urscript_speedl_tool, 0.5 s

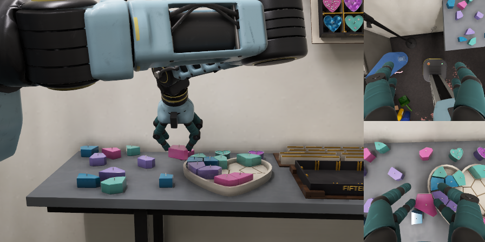R -12 254 925, 4 87 50, 100 0 -9, 49, tips 19 -33 131, 19 33 131, -19 26 132, -19 -26 132. L -518 -17 790, 4 98 19, 98 0 -19, 112, tips 19 66 131, 19 -66 131, -19 -66 131, -19 66 131. Base. Camera 1197, 0 22 98, 100 1 0

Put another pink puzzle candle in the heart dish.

speedl(in_tool([-0.048, 0.228, -0.014, 0.21, 0.00, -0.36]), a=5) # right
rq_move(142) # right
set_thumb([0.000, 0.000, 0.000]) # right
set_index([0.000, 0.000, 0.000]) # right
set_middle([0.000, 0.000, 0.000]) # right
set_ring([0.000, 0.000, 0.000]) # right
speedl(in_tool([0.000, 0.001, 0.000, 0.00, 0.00, 0.00]), a=5) # left
rq_move(0) # left
set_thumb([0.000, 0.000, 0.000]) # left
set_index([0.000, 0.000, 0.000]) # left
set_middle([0.000, 0.000, 0.000]) # left
set_ring([0.000, 0.000, 0.000]) # left
set_base([0.000, 0.000, 0.000])
